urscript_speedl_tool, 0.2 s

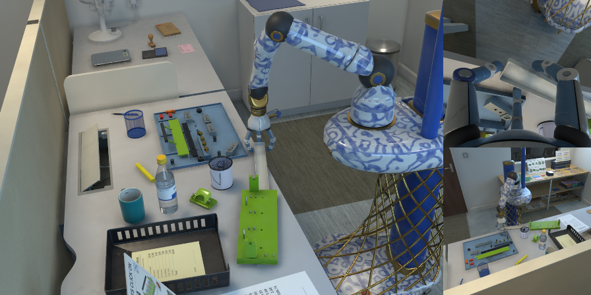R 83 1089 1700, 0 100 0, -1 0 -100, 59, tips 0 -37 146, 33 18 146, -33 19 146. Base. Camera 1106, -3 54 84, 100 6 0

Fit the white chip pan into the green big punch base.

speedl(in_tool([0.000, 0.000, 0.000, 0.00, 0.00, 0.00]), a=5)
rq_move(160)
set_thumb([0.000, 0.021, 0.000])
set_index([-0.020, -0.011, 0.000])
set_middle([0.019, -0.009, 0.000])
set_base([0.000, 0.000, 0.00])
